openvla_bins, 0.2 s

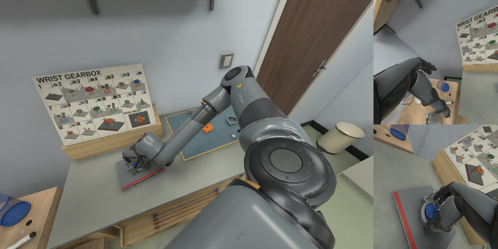R -232 175 598, -2 68 73, -90 -33 28, 61, tips 17 8 123, 27 85 124, 6 85 125, -13 40 66. L -438 35 204, 0 71 71, 88 33 -34, 96, tips 17 13 122, 29 -106 123, 6 -107 125, -18 -107 121. Base. Head -38 45. Camera 601, 0 -71 -71

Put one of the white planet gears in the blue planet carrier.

128 120 120 128 128 128 160 128 128 128 128 128 128 128 128 128 128 128 128 128 128 128 128 128 128 255 128 128 128 128 128 128 128 128 128 128 128 128 128 128 128 128 128
